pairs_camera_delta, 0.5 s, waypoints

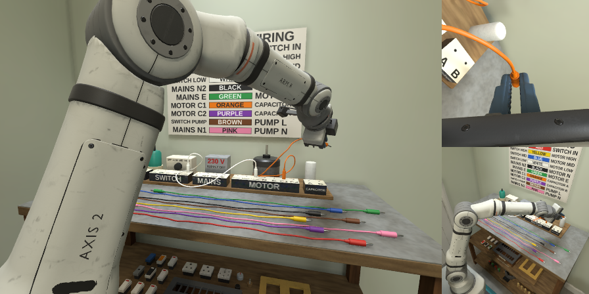R 303 -16 654, 49 42 77, 37 -89 26, 10. Camera 248, 0 -99 -14

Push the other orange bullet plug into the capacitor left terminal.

position x=-8 y=-2 z=+10 rotation rx=+2.5 ry=-1.5 rz=+21.2 grip=-10
